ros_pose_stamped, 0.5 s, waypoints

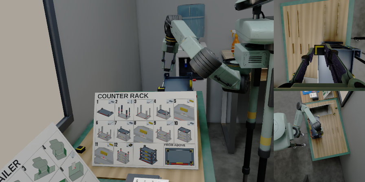R 568 -84 282, 17 -21 -96, -98 0 -18, 32. Base. Camera 458 1263 627, 20 -92 -33, -98 -19 -7
pose: {position: {x: 0.5679, y: -0.0844, z: 0.2819}, orientation: {x: 0.696, y: -0.705, z: 0.136, w: 0.012}}
gripper: {position: 0.0325}
base: {forward: 0.0000, left: 0.0000, turn_left: 0.000}

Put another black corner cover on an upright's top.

pose: {position: {x: 0.5681, y: -0.0812, z: 0.2760}, orientation: {x: 0.696, y: -0.705, z: 0.136, w: 0.012}}
gripper: {position: 0.0000}
base: {forward: -0.0002, left: -0.0002, turn_left: 0.000}
